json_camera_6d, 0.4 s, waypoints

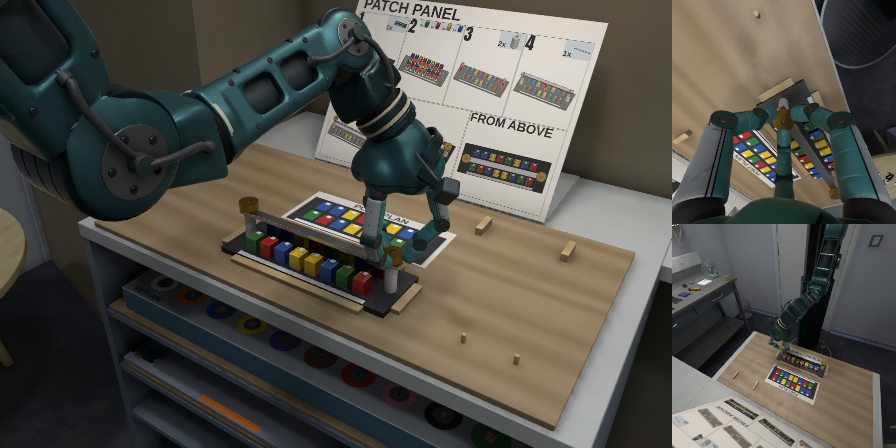R 66 32 714, 0 87 50, -100 -4 6, 19, tips 0 -18 151, 15 9 151, -16 9 151. Base. Camera 464, 0 -86 -51
{"arm": {"position": [0.066, 0.032, 0.714], "rotation": [-0.073, 0.496, -0.865, -0.997, -0.040, 0.061], "gripper": 0.019, "thumb": [0.000, -0.018, 0.151], "index": [0.015, 0.009, 0.151], "middle": [-0.016, 0.009, 0.151]}, "base": [0.000, 0.000, 0.000]}

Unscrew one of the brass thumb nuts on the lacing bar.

{"arm": {"position": [0.065, 0.031, 0.714], "rotation": [0.577, 0.408, -0.707, -0.816, 0.294, -0.497], "gripper": 0.004, "thumb": [0.000, 0.001, 0.141], "index": [-0.008, -0.004, 0.136], "middle": [0.010, -0.006, 0.134]}, "base": [0.000, 0.000, 0.001]}
